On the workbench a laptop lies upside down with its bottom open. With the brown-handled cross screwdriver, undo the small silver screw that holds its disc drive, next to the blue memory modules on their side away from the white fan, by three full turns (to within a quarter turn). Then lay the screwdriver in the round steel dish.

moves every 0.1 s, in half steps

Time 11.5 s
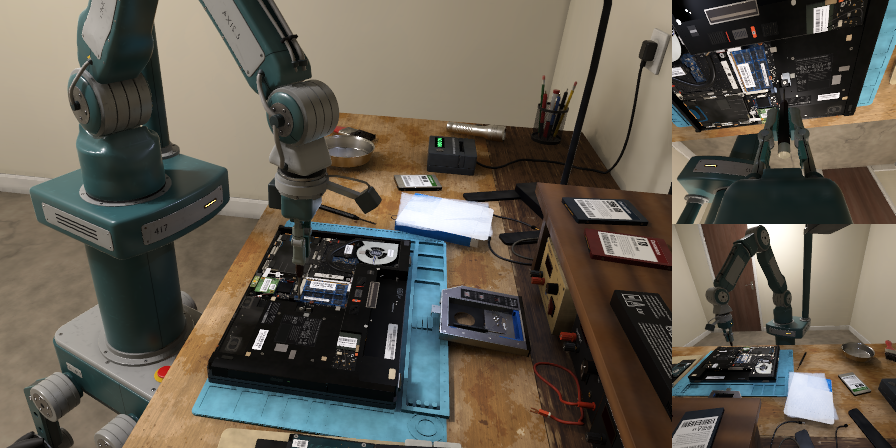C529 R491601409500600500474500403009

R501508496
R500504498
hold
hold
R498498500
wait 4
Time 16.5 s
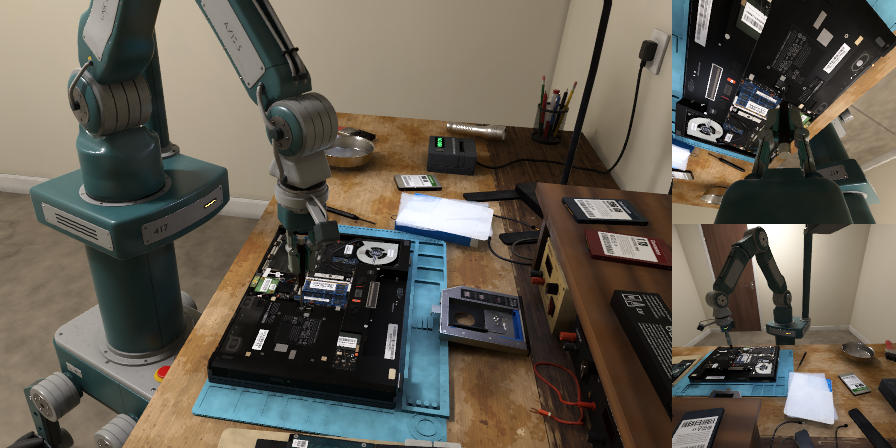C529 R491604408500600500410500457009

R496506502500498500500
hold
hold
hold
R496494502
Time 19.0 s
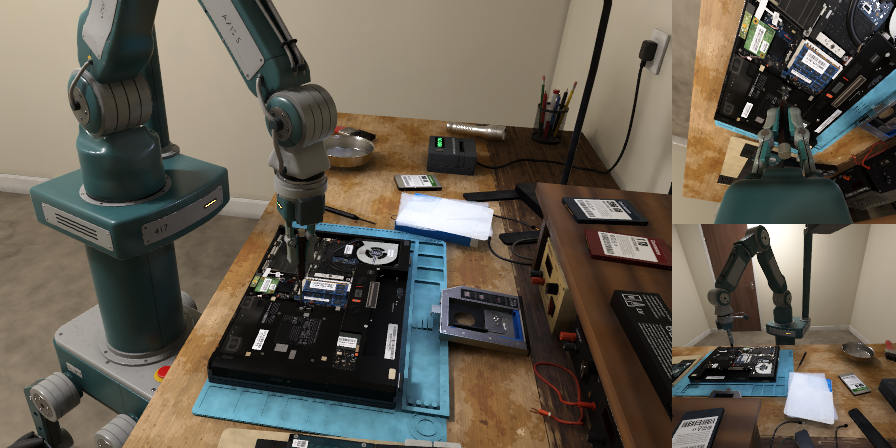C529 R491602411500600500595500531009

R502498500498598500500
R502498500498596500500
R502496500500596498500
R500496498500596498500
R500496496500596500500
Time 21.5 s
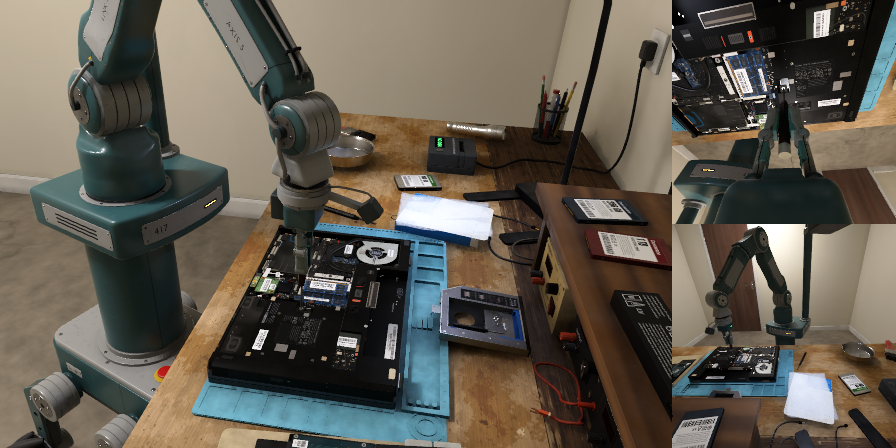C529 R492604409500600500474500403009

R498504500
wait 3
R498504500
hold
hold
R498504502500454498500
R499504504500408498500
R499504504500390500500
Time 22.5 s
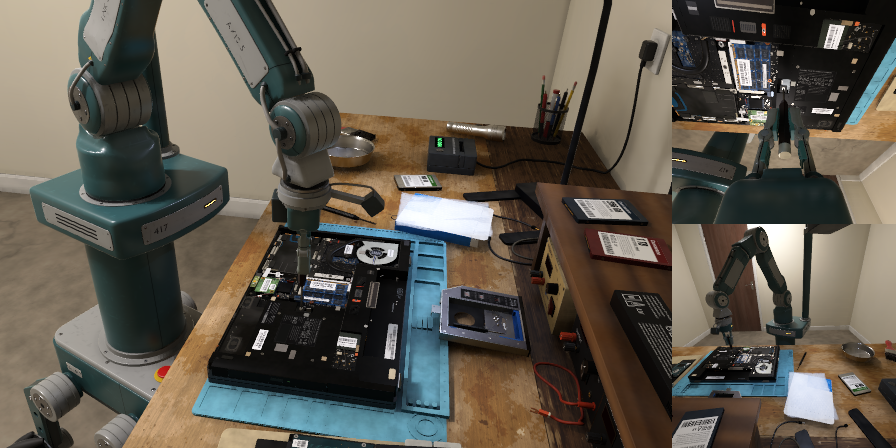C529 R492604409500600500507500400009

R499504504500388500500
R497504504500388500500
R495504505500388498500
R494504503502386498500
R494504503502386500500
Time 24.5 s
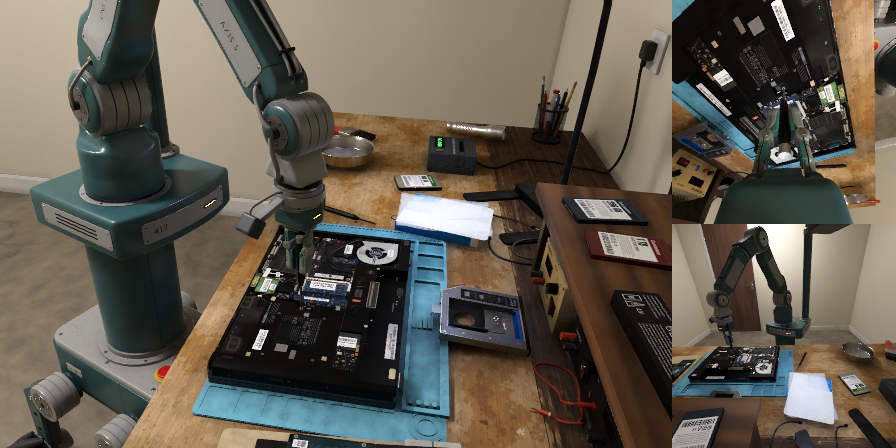C529 R490604409500600500411501546009

R502504498500386500500
R502504500500388500500
R502504500500396500500
R500504500500434500500
R498504500500474500500
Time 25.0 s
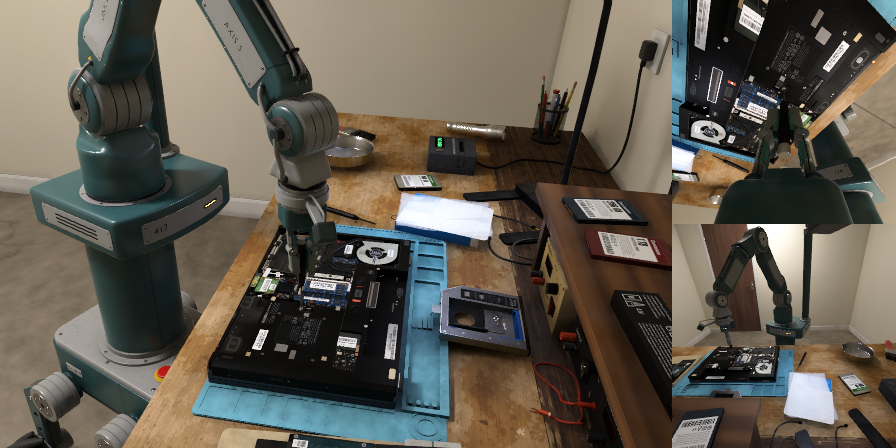C529 R491604408500600500408500461009

hold
hold
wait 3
R496494502
R496484500500506500500
R496484500500540500500
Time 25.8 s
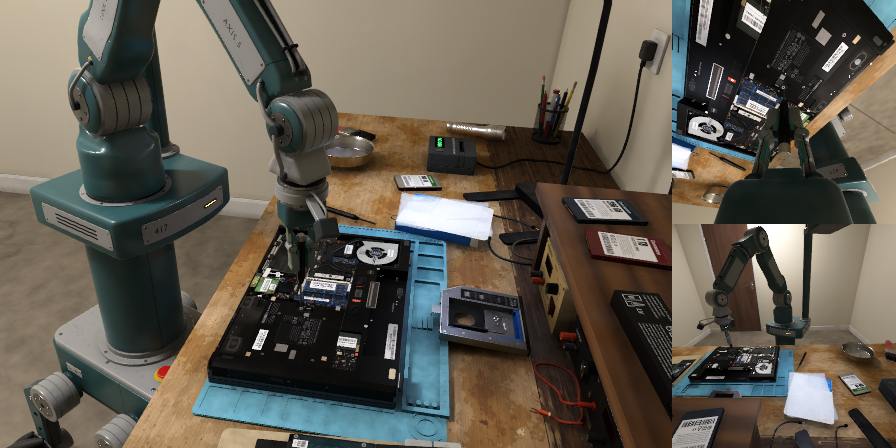C529 R491603408500600500408500462009

R496490499500576500500
R494496501500592500500
R494498501500596500500
R494498501500596500500
R494496503500596500500
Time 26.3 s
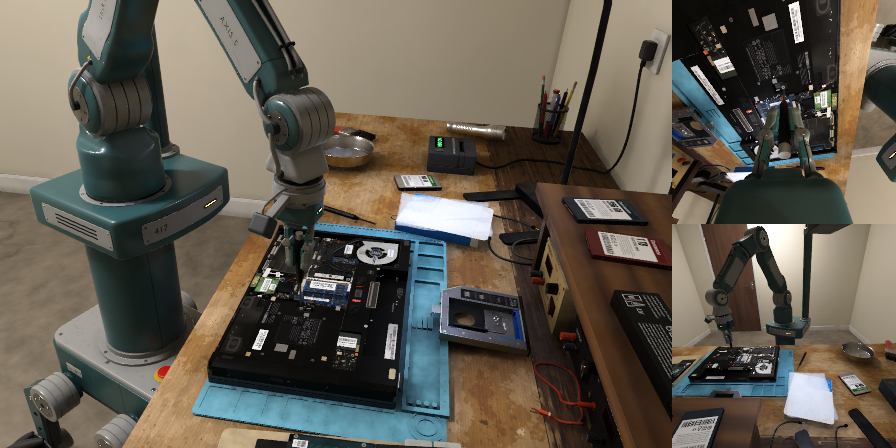C529 R490603408500600500411500545009

R495496505498596500500
R495496505498596500500
R497498504500596500500
R499498504500596500500
R499496504500596500500
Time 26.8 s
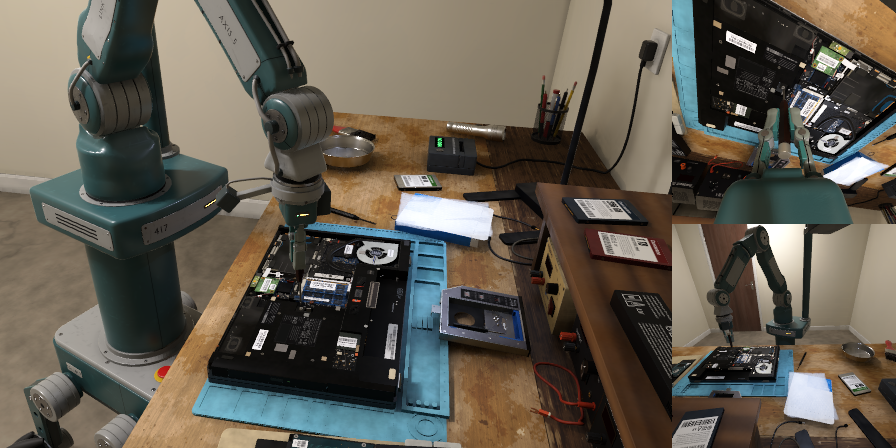C529 R490603409500600500481500598009

R499496504500596500500
R499496504500596500500
R499498504500596500500
R500498504500598500500
R502498504500598500500
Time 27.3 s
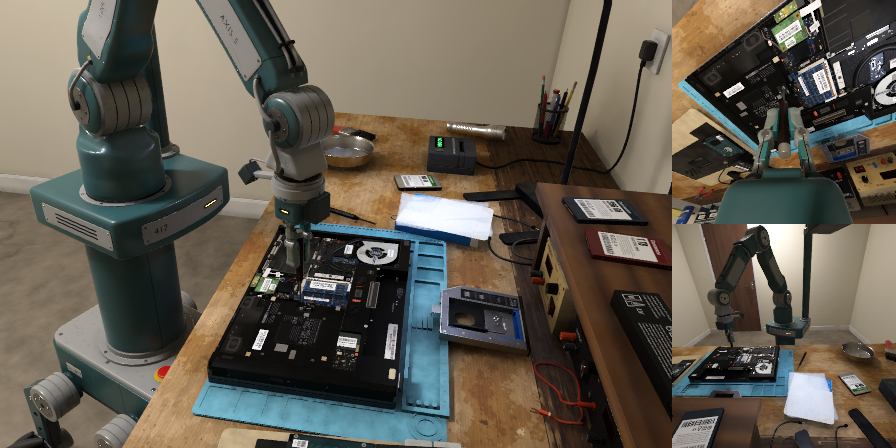C529 R490603410500600500558500581009

R502496502500596500500
R502496502500596500500
R502496502498596500500
R502498502498596500500
R500498500500596498500
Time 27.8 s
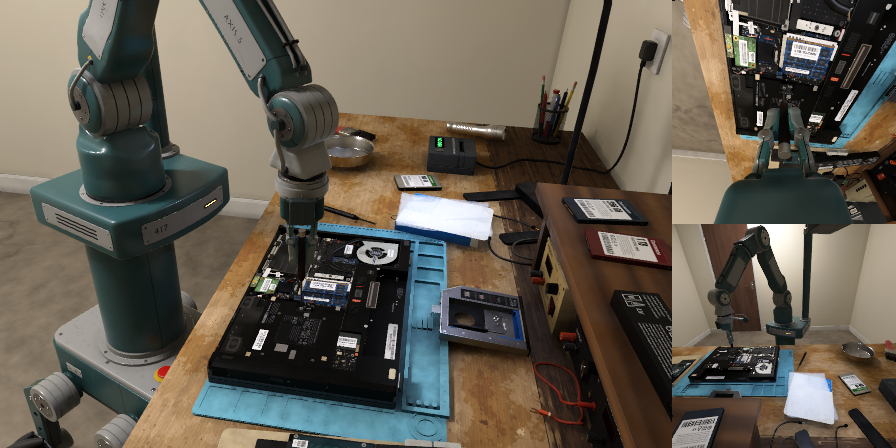C529 R491603411500600500600500496009

R500496498500596498500
R502496498500596500500
R502496498500596500500
R501498496500596500500
R501498496500596500500
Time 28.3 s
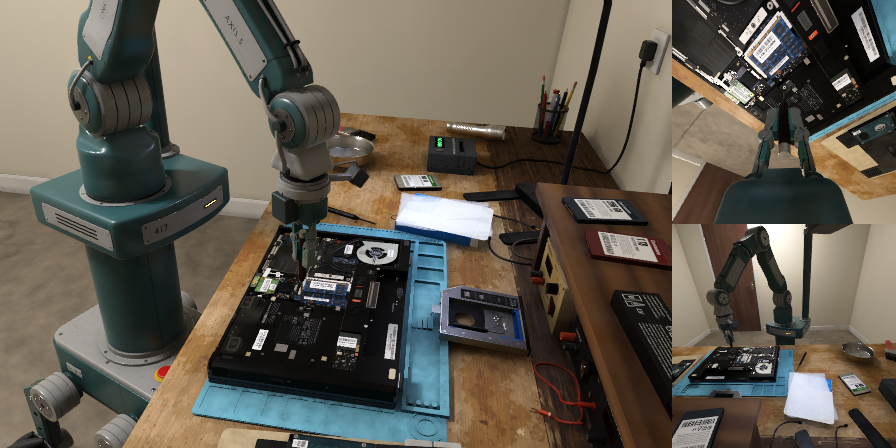C529 R492602410500600500558500419009

R500498496500596500500
R498496496498596500500
R498496496498598500500
R498498496500590500500
R498500498500556500500
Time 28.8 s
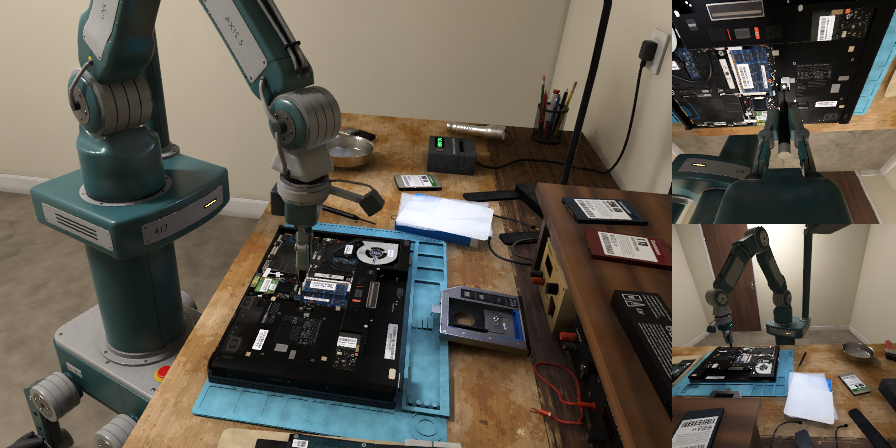C529 R492603409500600500478500403009

R498500500500520500500
hold
R498498500
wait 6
R500500498
R500502498
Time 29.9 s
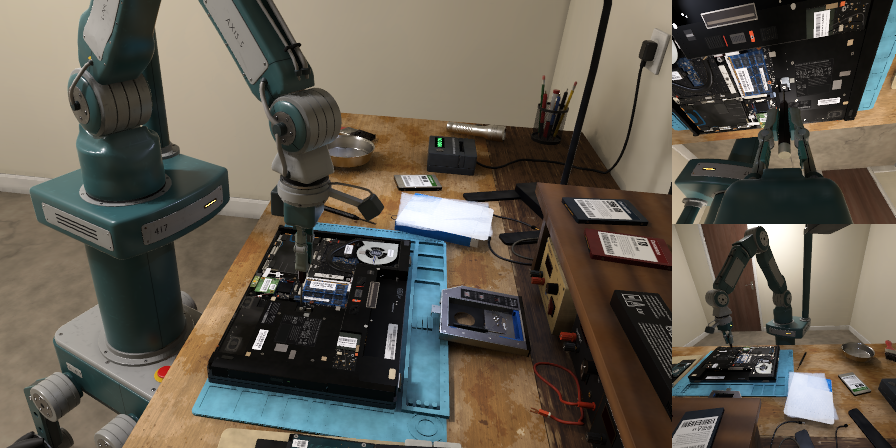C529 R492603409500600500474500403009

R498504500
R498504500
R498504500
R498502500
hold
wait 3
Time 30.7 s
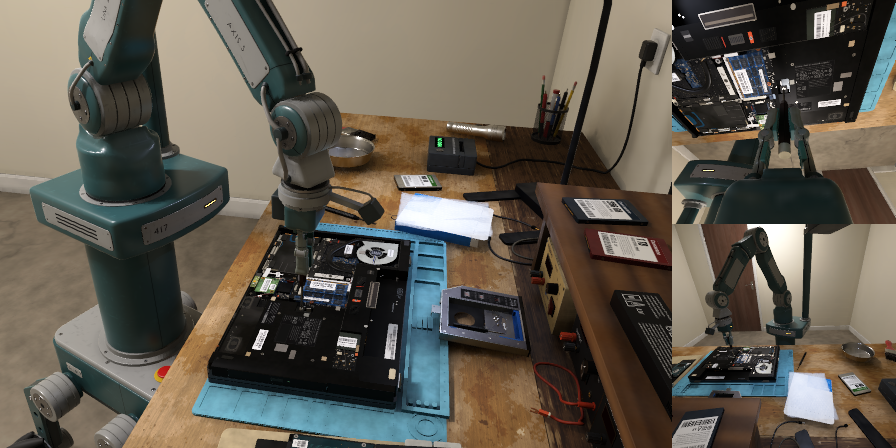C529 R492604409500600500474500403009

R498502502500460500500
R499502504500420500500
R497502504500406498500
R497502504500404498500
R497502504500402500500
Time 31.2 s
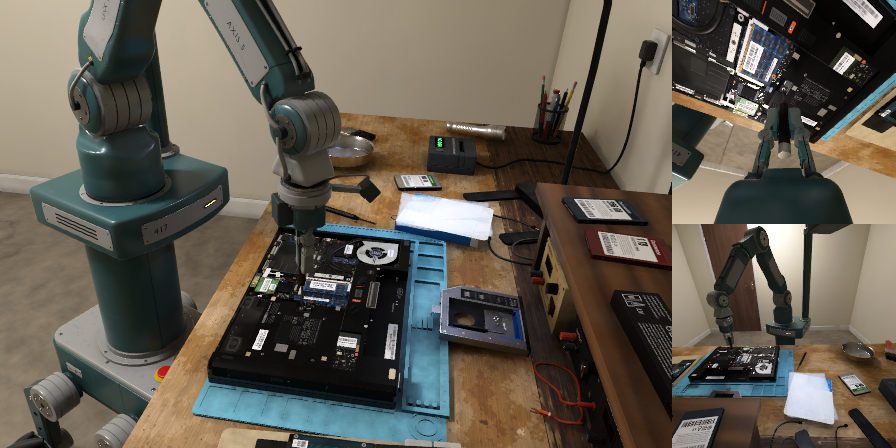C529 R492604410500600499545499411009

R497502504500402500500
R494502503502402500500
R494502503502402500500
R495502505500402500500
R494502503500402500500
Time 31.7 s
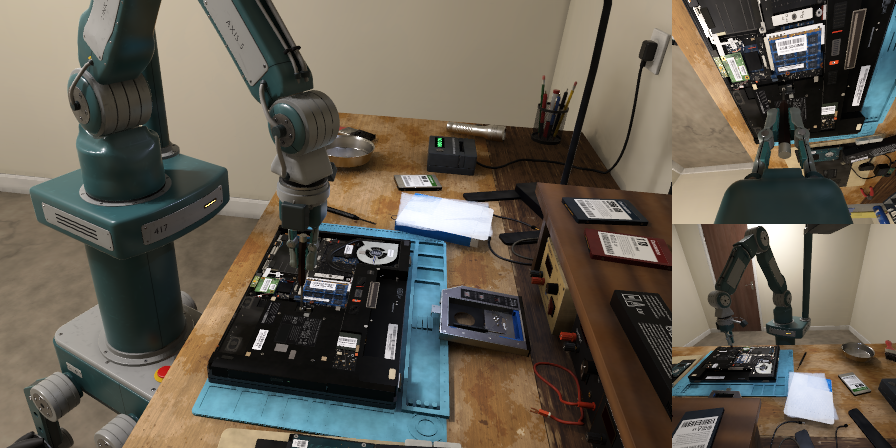C529 R491604411500600499598500481009

R494502501502402500500
R492502501502402500500
R494502501500402500500
R494502499500402500500
R494502497502402500500
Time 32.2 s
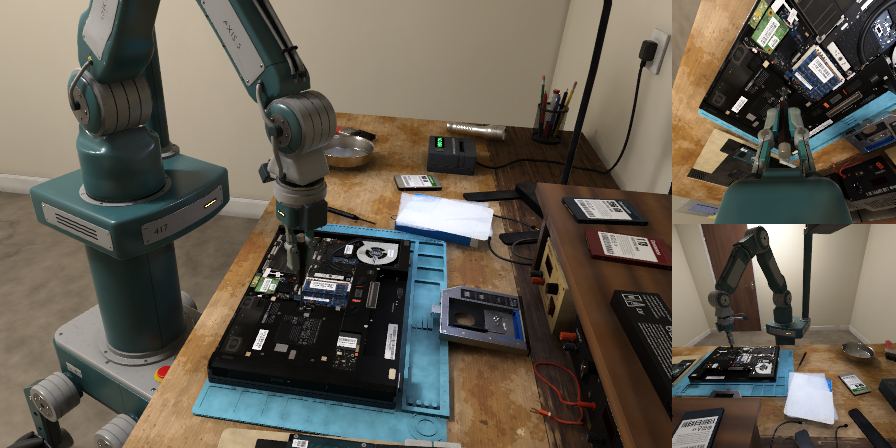C529 R490604410500600500581500558009

R494502499500404500500
R496502499500404500500
R496502497500402500500
R496502497500402500500
R498502496500402500500
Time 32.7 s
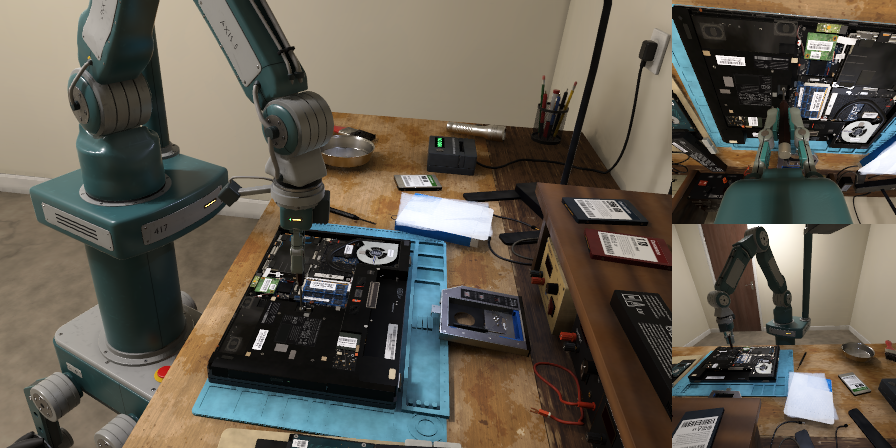C529 R490604409500600500496500600009

R498502496500402500500
R498502496500402500500
R500502498500402500500
R500502498500402500500
R500502498500402500500
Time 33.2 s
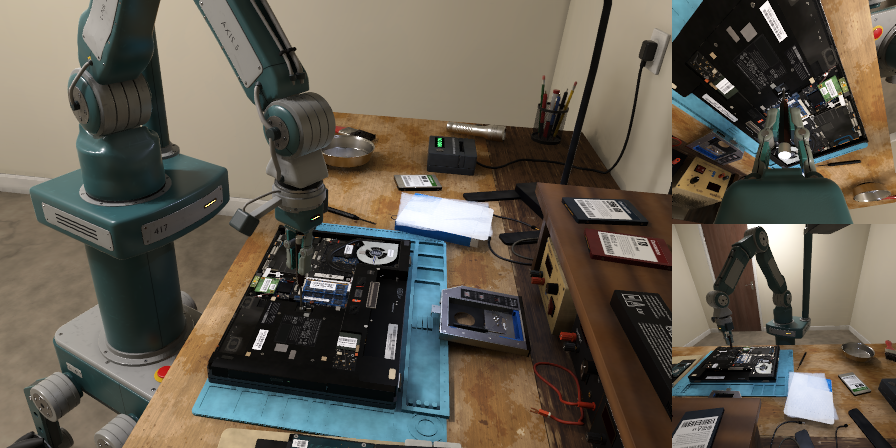C529 R490604408500600500419500558009

R502502498500402500500
R502502500500402500500
R502502500500402500500
R500502500502402498500
R500502500502410498500
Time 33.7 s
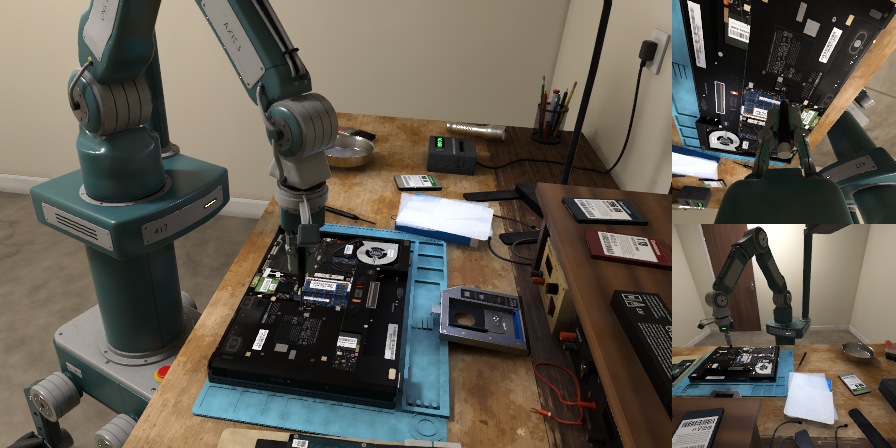C529 R491604408500600500404500473009

R500502502500442500500
hold
hold
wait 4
R498492500
R498482500500506500500
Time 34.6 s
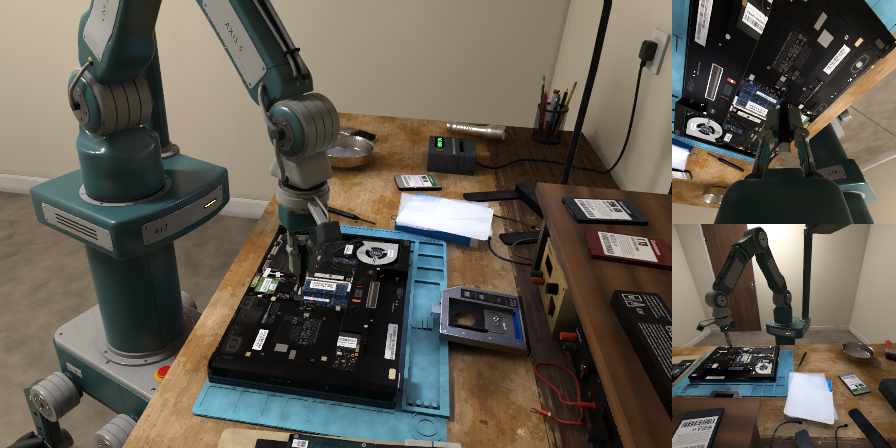C529 R491604408500600500410500457009

R496484500500534500500
R494492501500566500500
R494496501500582500500
R494496501498584500500
R494498503498584500500
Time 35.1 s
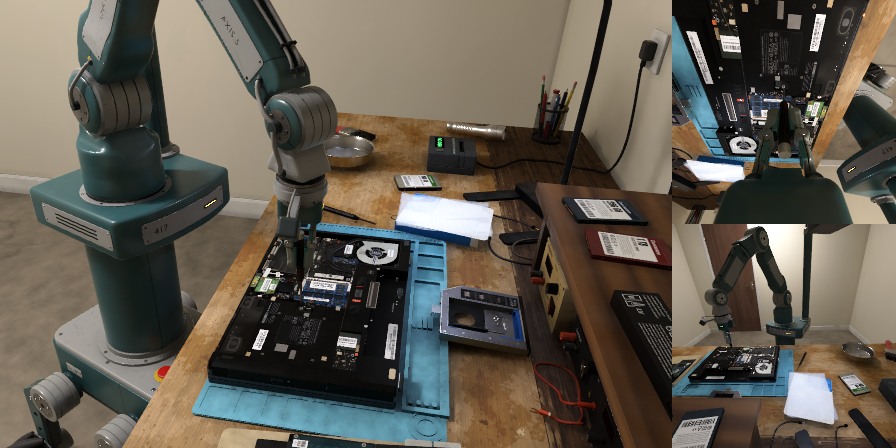C529 R490602408500600500401500513009

R494498503500584500500
R494496503500586500500
R494496503500586500500
R496496502500584500500
R496496502500584500500
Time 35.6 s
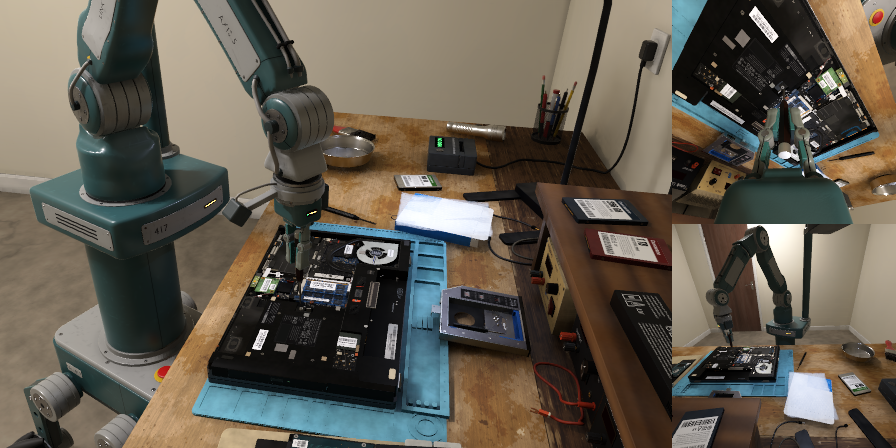C529 R490602409500600500440500580009

R497498504498584500500
R499498506498584500500
R499496504500586500500
R499496504500586500500
R499496504500584500500
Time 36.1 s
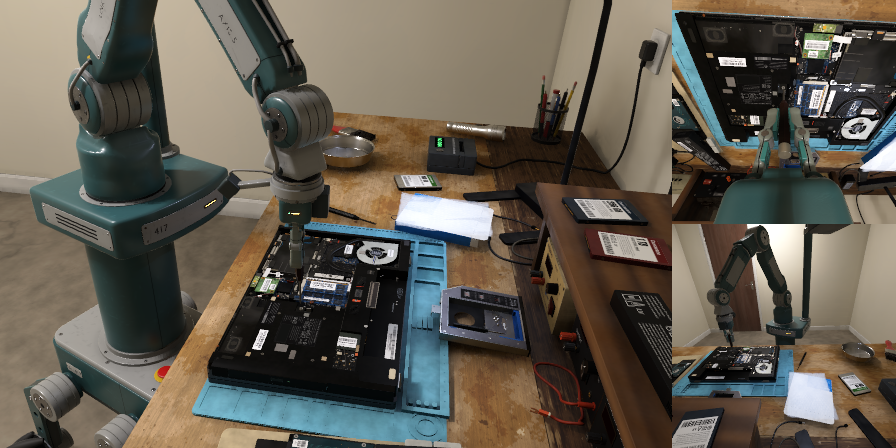C529 R489602410500600500507500600009

R500498504500584500500
R500498504500586500500
R502498504500586500500
R502496502500584500500
R502496502498584500500
